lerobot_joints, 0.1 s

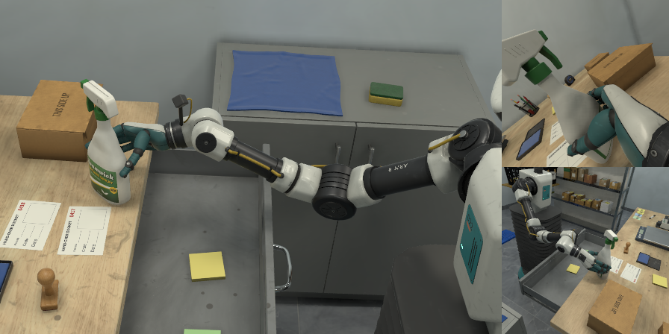R joints 47 21 74 37 -42 59, 756 -342 248, 66 67 -34, 72 -70 1, 96, tips 15 -12 123, 21 104 124, 4 101 125, -13 101 122, -27 93 108. Torso joints 255. Camera 504 745 1154, -4 -77 -64, -100 0 6
{"j1.pos": 46.6, "j2.pos": 21.3, "j3.pos": 74.0, "j4.pos": 37.2, "j5.pos": -42.0, "j6.pos": 58.9, "grip.pos": 100, "thumb_x.pos": 15.2, "thumb_y.pos": -11.7, "thumb_z.pos": 122.8, "index_x.pos": 20.8, "index_y.pos": 104.5, "index_z.pos": 124.5, "middle_x.pos": 3.9, "middle_y.pos": 100.6, "middle_z.pos": 125.4, "ring_x.pos": -12.8, "ring_y.pos": 100.8, "ring_z.pos": 121.5, "little_x.pos": -27.5, "little_y.pos": 93.5, "little_z.pos": 107.7, "t1.pos": 255.0}

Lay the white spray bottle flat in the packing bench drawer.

{"j1.pos": 46.8, "j2.pos": 21.2, "j3.pos": 74.1, "j4.pos": 37.0, "j5.pos": -42.8, "j6.pos": 59.3, "grip.pos": 87, "thumb_x.pos": 15.4, "thumb_y.pos": 25.2, "thumb_z.pos": 126.1, "index_x.pos": 20.6, "index_y.pos": 86.8, "index_z.pos": 128.4, "middle_x.pos": 3.8, "middle_y.pos": 79.4, "middle_z.pos": 124.3, "ring_x.pos": -12.7, "ring_y.pos": 94.4, "ring_z.pos": 122.3, "little_x.pos": -27.4, "little_y.pos": 93.4, "little_z.pos": 108.0, "t1.pos": 254.9}
